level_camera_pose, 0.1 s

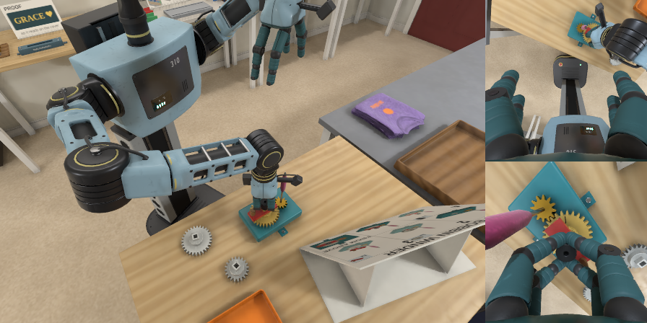R 45 613 383, 6 100 3, -11 4 -99, 0, tips 19 -5 130, 19 6 131, -19 5 130, -19 -6 131. L 70 269 513, 0 100 0, -57 0 -82, 112, tips 19 66 131, 19 -66 131, -19 -66 131, -19 66 131. Base. Camera 1531, -2 75 66, 100 3 0
R511653346506600503489504401000t500500500i500500500m500500500r500500500 L517567378500600500443500418112t500500500i500500500m500500500r500500500 B500500500

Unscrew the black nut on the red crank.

R511653346506600503501503400000t500508496i500484492m500486493r500515492
